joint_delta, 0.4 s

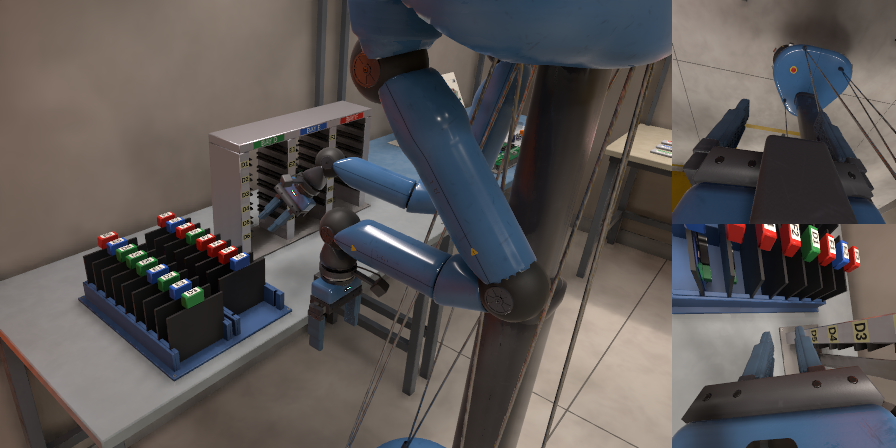R joints -20 3 100 19 -64 98, 539 21 152, 48 48 -73, 83 2 56, 31. L joints 0 -49 140 0 -92 0, 151 216 124, 0 0 -100, 0 -100 0, 94. Torso joints 806. Base. Camera -376 886 792, 56 -69 -45, -76 -64 5

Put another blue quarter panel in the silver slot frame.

R391621460416291687500 L501500500500500499500 B500500500
